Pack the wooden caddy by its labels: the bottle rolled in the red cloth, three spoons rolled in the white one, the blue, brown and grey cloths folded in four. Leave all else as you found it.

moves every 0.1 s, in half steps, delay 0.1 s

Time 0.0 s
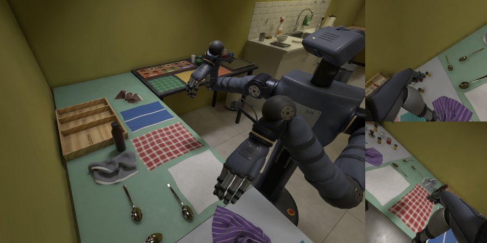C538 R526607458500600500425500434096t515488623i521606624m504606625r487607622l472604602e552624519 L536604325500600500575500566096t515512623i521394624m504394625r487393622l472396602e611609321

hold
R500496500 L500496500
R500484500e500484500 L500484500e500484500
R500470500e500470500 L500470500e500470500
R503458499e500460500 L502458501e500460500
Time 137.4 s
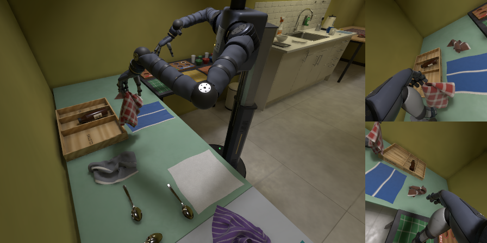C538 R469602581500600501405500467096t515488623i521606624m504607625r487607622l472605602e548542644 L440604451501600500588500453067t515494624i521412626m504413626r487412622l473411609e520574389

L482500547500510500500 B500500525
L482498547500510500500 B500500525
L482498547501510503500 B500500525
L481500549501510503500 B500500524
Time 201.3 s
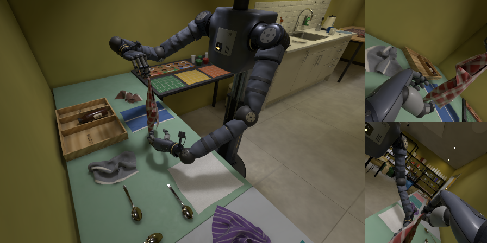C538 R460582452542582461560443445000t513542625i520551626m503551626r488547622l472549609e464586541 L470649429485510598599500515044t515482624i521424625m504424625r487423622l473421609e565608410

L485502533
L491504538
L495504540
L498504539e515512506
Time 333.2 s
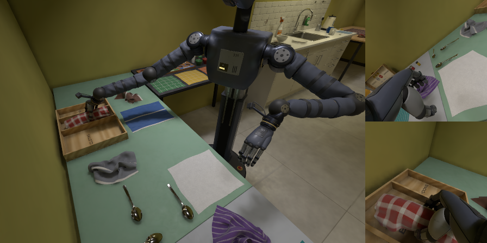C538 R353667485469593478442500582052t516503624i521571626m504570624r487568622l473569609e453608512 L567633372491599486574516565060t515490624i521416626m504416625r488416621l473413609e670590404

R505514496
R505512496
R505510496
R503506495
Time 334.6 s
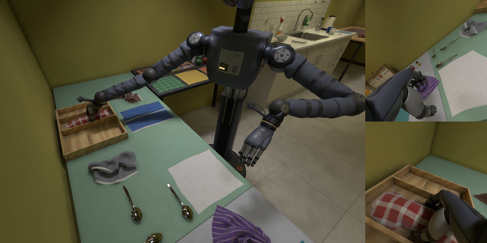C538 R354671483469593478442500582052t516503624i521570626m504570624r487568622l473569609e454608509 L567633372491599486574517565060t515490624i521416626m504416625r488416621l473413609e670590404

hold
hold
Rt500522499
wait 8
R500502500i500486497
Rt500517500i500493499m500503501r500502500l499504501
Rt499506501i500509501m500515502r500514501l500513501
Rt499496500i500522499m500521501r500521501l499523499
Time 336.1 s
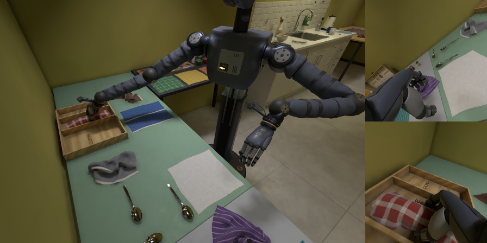C538 R354671483469593478442500582054t516506624i521574627m504575625r487572623l472574610e454608509 L567633372490599486574517565060t515490624i521416626m504416625r488416621l473413609e670590404

Rt499491500i500523498m500520500r500524499l499522496
Ri500517498m500513499r500516498l501513496
Ri500507499l501505498
Rt500499500i500501500
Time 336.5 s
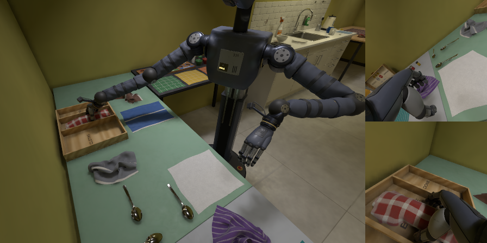C538 R354671483469593478442500582084t515497624i521597625m504595625r487596622l473593608e454608509 L567633372491599486574516565060t515490624i521416626m504416625r488416621l473413609e670590404

Rl499504498
Rm501502500
hold
hold
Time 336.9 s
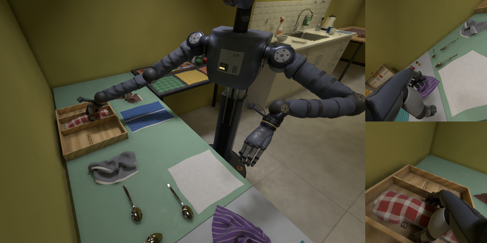C538 R354671483469593478442500582084t515497624i521596625m504596625r487597622l473594607e454608509 L567633372491599486574517565060t515490624i521416626m504416625r488416621l473413609e670590404

hold
hold
R502496501
R504490500
R504486500
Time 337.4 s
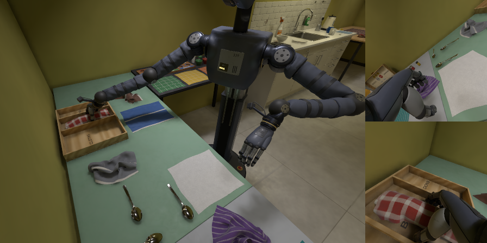C538 R355670483469593478443500582085t515497624i521596625m504597625r487597622l473594607e454609510 L567633372491599486574516565060t515490624i521416626m504416625r488416621l473413609e670590404

R505484503m500499500
R505480503
R505480503
R505480503
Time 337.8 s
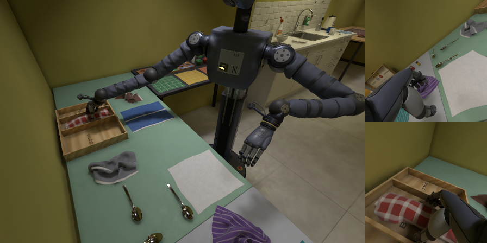C538 R356666484469593478442500582085t515497624i521596625m504596625r487597622l473594607e455611514 L567633372491599486574516565060t515490624i521416626m504416625r488416621l473413609e670590404

R505482503
R504482505
R504480505
R504482505
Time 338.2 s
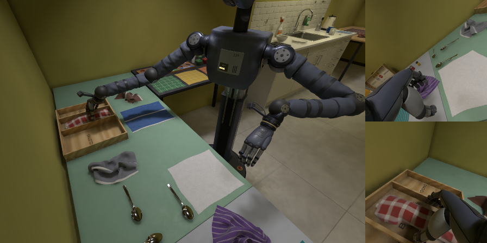C538 R357661485469593478442500582084t515497624i521596625m504596625r487597622l473594607e455612517 L567633372491599486574516565060t515490624i521416626m504416625r488416621l473413609e670590404

R504486502
R502490501
R501492503
hold
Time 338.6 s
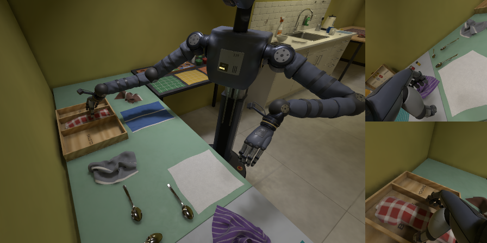C538 R357659485469593478442500582084t515497624i521596625m504596625r487597622l473594607e455612519 L567633372491599486574516565060t515490624i521416626m504416625r488416621l473413609e670590404

hold
R500500500
hold
R502498501500498500500t500504500i500495500m500496500r500496500l500495502
R509484505501492498500t500512500i500488500m500488500r500488500l500487502
R520468508503486495500i500488500m500488500r500488500l500487501
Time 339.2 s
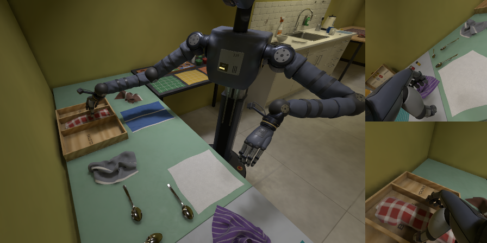C538 R358658485470593478440500580074t515502625i521591625m505591625r487592622l473588610e455612521 L567633372491599486574516565060t515490624i521416626m504416625r488416621l473413609e670590404

R534452513505478494500t500511500i500488500m499488500r500488500l499494500e502498569
R544444519505470494500t500510500i500495500m499495500r500495500l499498500
R549458519507466495500t500503500i500495500m500495500r500495500
R549474519508466497500t500503500i500496500m500496500r500496500
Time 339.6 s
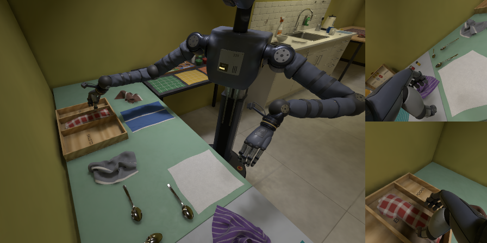C538 R367648489478595477425499566051t515514625i521580625m504581625r487581622l472580610e456611538 L567633372491599486574516565060t515490624i521416626m504416625r488416621l473413609e670590404

R548484516507466499500t500499500i500499500m500499500
R548488516506466501500t501506500i500498500m500499500
R548488516508466502500t500503500i500499500m500499500
R548488516508466502500t500504500i500497500m500498500
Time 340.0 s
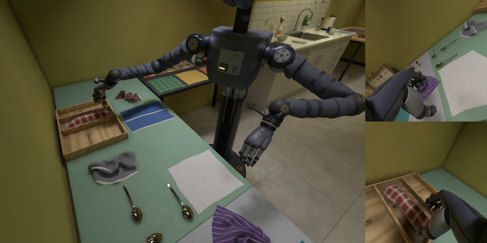C538 R377645492483596478412495548047t515516625i521577625m504578625r487578622l472580610e460608555 L567633372491599486574516565060t515490624i521416626m504416625r488416621l473413609e670590404

R548488516506466501500t500500499i500499500
R549490514506466501500t500499500i500501500e522472561
R549492514508466502500t500499500i500501500e525474556
R549492514508466502500
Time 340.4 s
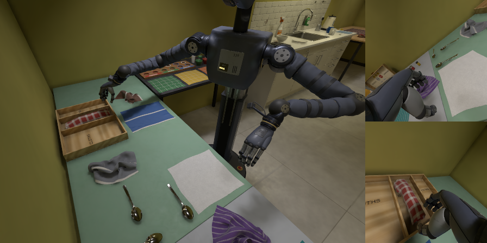C538 R389642496487597480402491520045t515516624i521577625m504577625r487577622l472580610e465603568 L567633372491599486574517565060t515490624i521416626m504416625r488416621l473413609e670589404

R549492514506466501500
R548492516506468501500
R548494516508468502500
R549496514508466502500
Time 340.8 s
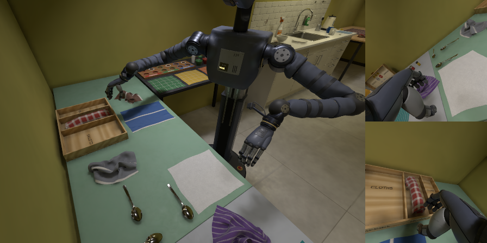C538 R399641499490598482401489497045t515517624i521577625m504577625r487577622l472580610e473602578 L567633372491599486574516565060t515490624i521416626m504416625r488416621l473413609e670589404

R548494512508466502500
R547494513508466502500
R547496513508466502500
R548498512506468501500
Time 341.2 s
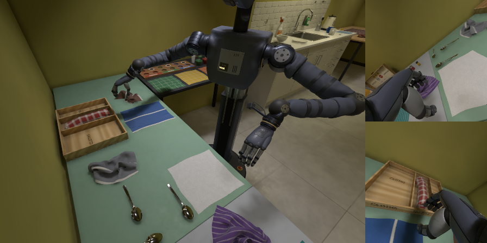C538 R410640502492599486405488470045t515517624i521577625m504577625r487577622l472580610e481600585 L567633372491599486574516565060t515490624i521416626m504416625r488416621l473413609e670589404

R548498512506468501500
R548496512508466502500e539504520
R548498512508466502500e542516515
R546498511506468501500e541516512
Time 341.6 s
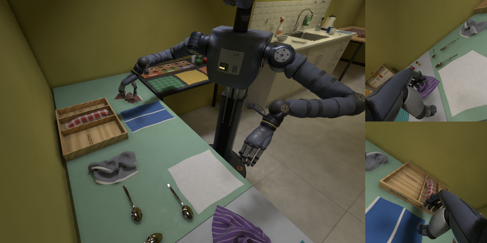C538 R421639505494599490416489447045t515517624i521577625m504577625r487577622l472580610e490601590 L567633372491599486574516565060t515490624i521416626m504416625r488416621l473413609e670590404

R542500511506470501500e537516508
R537500508506474501500e531516505
R529500506504480500500e521514502
R519500503502486501500e515510501
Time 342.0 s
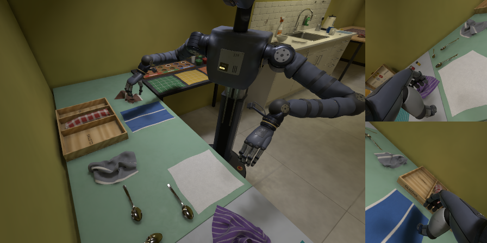C538 R430639507494600493430491430045t515517624i521577625m504577625r487577622l472580610e497604591 L567633372491599486574517565060t515490624i521416626m504416625r488416621l473413609e670590404

R511500501502494501500e509506500
hold
hold
hold
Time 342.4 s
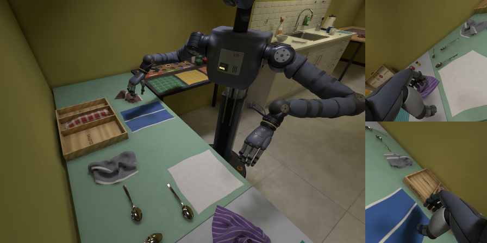C538 R432639507494600494433491427045t515517624i521577625m504577625r487577622l472580610e498605591 L567633372491599486574517565060t515490624i521416626m504416625r488416621l473413609e670590404

B500500502
B500500508
B500500517
R500500500 B500500526
R501500498 L503500499 B500500534
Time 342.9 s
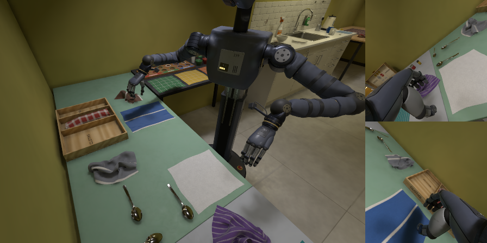C538 R432639502494600494435491424045t515517624i521577625m504577625r487577622l472580610e494605587 L572633372491599485572516568060t515490624i521416626m504416625r488416621l473413609e675590408

B500500541
B500500548
R501500498 B500500555
L502500501 B500500562
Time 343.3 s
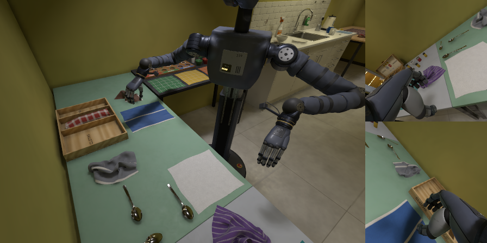C538 R434639482495600493446491416045t515517624i521577625m504577625r487577622l472580610e483605574 L590633372493599484562517577060t515490624i521416626m504416625r488416621l473413609e689589423

R501498498500498500500 B500500567
B500500571
R500500500 B500500574
B500500577
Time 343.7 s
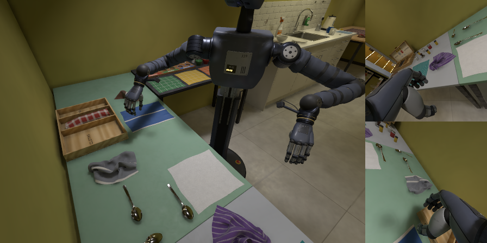C538 R444639448497600492468491406045t515517624i521577625m504577625r487577622l472580610e471605551 L622633378497599483542517589060t515490624i521416626m504416625r488416621l473413609e704589449

L502500501 B500500580
B500500581
B500500581
L500500500 B500500580
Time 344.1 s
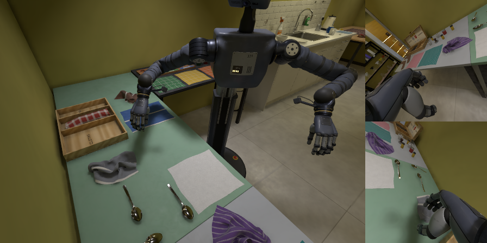C538 R463639416499600492492491401045t515517624i521577625m504577625r487577622l472580610e463605523 L653633393501599483519517597060t515490624i521416626m504416625r488416621l473413609e715589481

B500500578
B500500575
B500500572
B500500568
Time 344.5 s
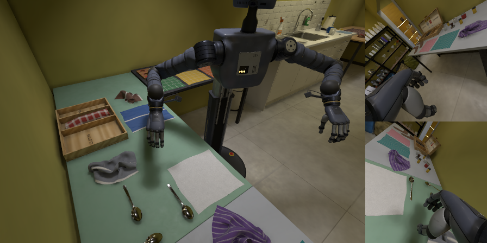C538 R487639392501600492516492402045t515517624i521577625m504577625r487577622l472580610e463605496 L677633413505599484496517599060t515490624i521416626m504416625r488416621l473413609e717589514

B500500562
B500500556
L498500499 B500500549
R497500501 B500500542
